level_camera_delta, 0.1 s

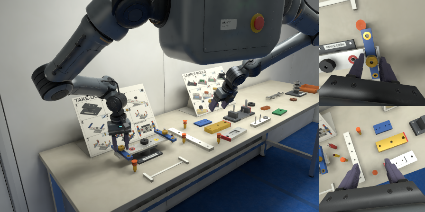R 280 423 1179, -24 85 47, 89 0 45, 66. L -183 528 978, 1 100 -1, -95 0 -31, 40. Base. Camera 618, -1 33 94, 100 3 0

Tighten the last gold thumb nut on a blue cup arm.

L500500500500500500460 B500500500
